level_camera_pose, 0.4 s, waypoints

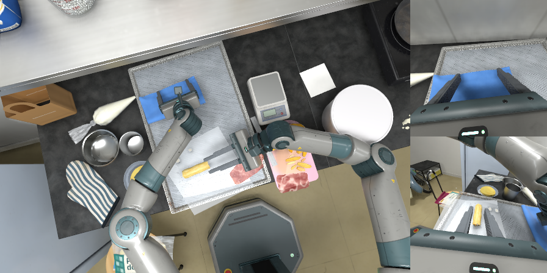R 11 861 -7, -80 50 -34, -40 0 92, 33. L -133 942 290, -28 72 64, 92 0 40, 110. Camera 965, -1 99 11, 100 1 0
R503715248420550466460500592033 L467736322472572564592500540110

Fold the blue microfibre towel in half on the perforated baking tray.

R501716248420550466460500592060 L467733322472572564592500540110
